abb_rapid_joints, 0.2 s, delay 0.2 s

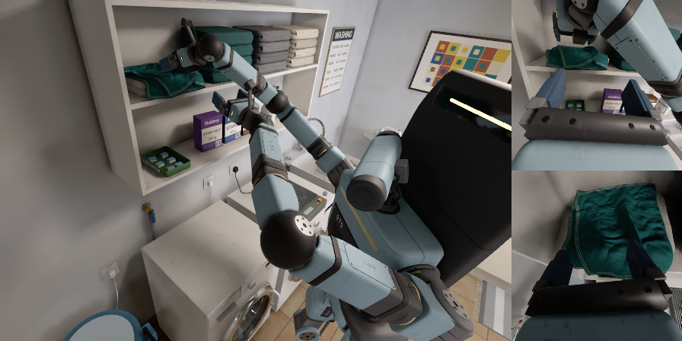R joints 127 38 -86 71 50 -92 -127, 715 -422 987, 75 -52 -41, -57 -82 1, 88. L joints 120 -3 -86 85 11 -38 -81, 527 -291 921, 58 -78 26, -79 -61 -5, 90. Torso joints 560. Camera 528 571 1203, -11 -83 -55, -99 8 8
T_ROB_R: MoveAbsJ [126.9,38.4,-86.4,71.2,49.9,-92.0,-126.8], vmax, fine, tool0;
T_ROB_R: g_MoveTo 88.2;
T_ROB_L: MoveAbsJ [119.6,-3.2,-85.7,84.8,10.5,-37.8,-80.9], vmax, fine, tool0;
T_ROB_L: g_MoveTo 90.5;
Set_torso [560.0];

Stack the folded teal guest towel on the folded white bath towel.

T_ROB_R: MoveAbsJ [125.6,36.3,-87.9,63.4,50.1,-84.8,-131.0], vmax, fine, tool0;
T_ROB_R: g_MoveTo 69.2;
T_ROB_L: MoveAbsJ [119.5,-3.2,-85.7,84.8,10.5,-37.7,-80.9], vmax, fine, tool0;
